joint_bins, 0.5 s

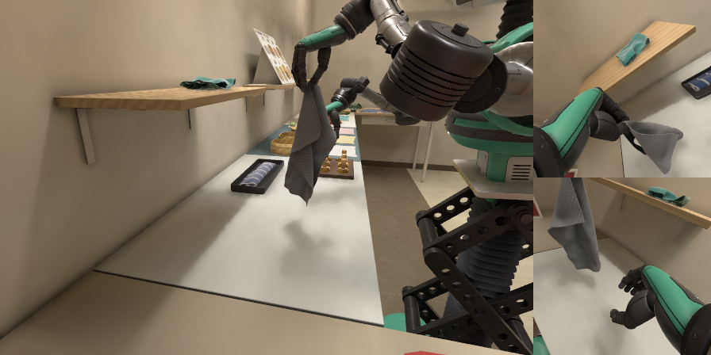R joints 49 50 -44 122 70 -63 30, 446 -53 210, -11 36 -93, 84 53 10, 44, tips 15 17 124, 21 76 125, 4 77 125, -12 77 122, -27 79 109. L joints 94 52 -58 126 59 -106 71, 462 164 383, 17 3 -98, -97 -19 -18, 0, tips 13 -37 125, 19 -49 125, 3 -48 126, -12 -47 121, -28 -49 110. Torso joints 280. Base. Camera 288 868 406, 34 -88 -33, -93 -36 0

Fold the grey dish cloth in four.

149 92 137 84 185 111 119 117 128 128 128 128 128 128 128 128 128 128 128 128 128 128 128 128 128 128 128 128 128 128 0 128 128 128 128 128 128 128 128 128 128 128 128 128 128 128 128 128 128 128
